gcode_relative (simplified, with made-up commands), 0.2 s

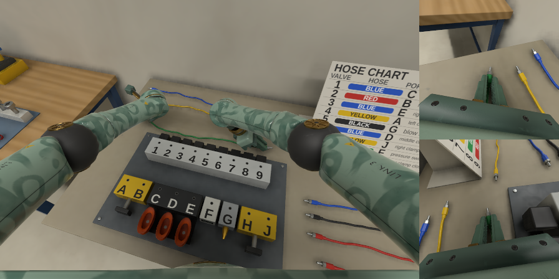R 513 -191 16, -10 -70 -71, -99 13 0, 11. L 674 274 16, 51 49 -71, 69 -72 0, 11. Base. Head 0 53. Camera 116 0 583, 60 0 -80, 0 -100 0

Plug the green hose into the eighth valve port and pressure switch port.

T1 G91 G1 X1.0 Y-0.5 Z21.0 A0.7 B-0.1 C0.5 S0.1
T2 G91 G1 X-0.9 Y-0.3 Z20.9 A-1.0 B0.4 C-0.3 S0.0
